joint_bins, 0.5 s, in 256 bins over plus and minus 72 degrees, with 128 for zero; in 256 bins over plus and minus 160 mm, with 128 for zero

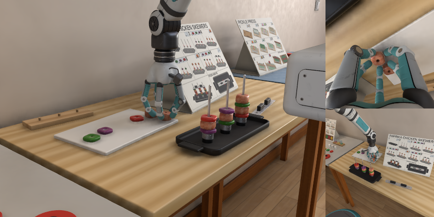R joints 13 51 91 0 38 -19, 628 -126 34, 1 0 -100, 99 11 1, 42, tips 0 -29 147, 28 -9 146, 18 24 147, -17 23 147, -28 -9 146. Torso joints 780. Base. Camera 17 628 334, 61 -74 -29, -77 -63 0

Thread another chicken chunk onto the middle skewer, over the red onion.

128 128 128 128 128 128 26 128 134 128 123 130 128 124 123 128 132 123 128 134 129 128 128 128 128 128
